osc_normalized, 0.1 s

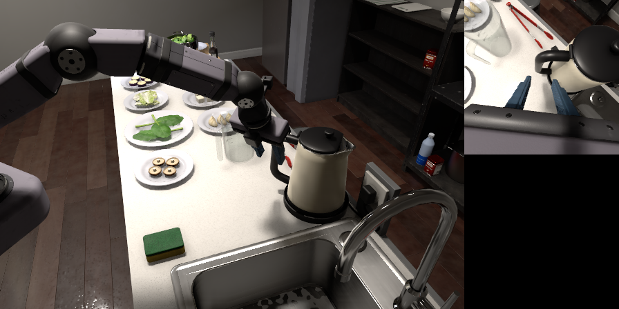R 533 -428 171, 47 -3 -88, -11 -99 -3, 50. Camera -159 -691 714, 71 39 -59, 46 -89 -3

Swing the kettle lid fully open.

[0.009, -0.046, 0.152, -0.017, -0.068, -0.148, 0.22]
